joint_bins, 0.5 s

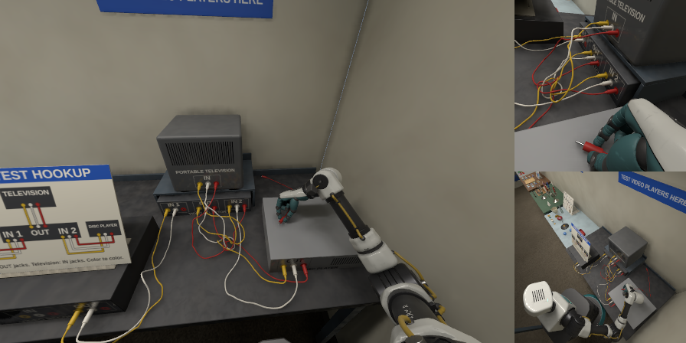R joints 22 43 106 77 -90 -4, 464 -295 107, -24 31 -92, 85 53 -4, 0, tips 16 37 125, 16 59 125, 7 44 65, -10 42 58, -22 41 53. Torso joints 312. Base. Head -21 32. Camera 105 -38 629, 75 -31 -58, -36 -93 2

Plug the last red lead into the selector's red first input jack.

121 127 143 123 129 131 0 127 128 128 128 128 128 128 128 128 128 128 128 128 128 128 128 128 128 128 128 128
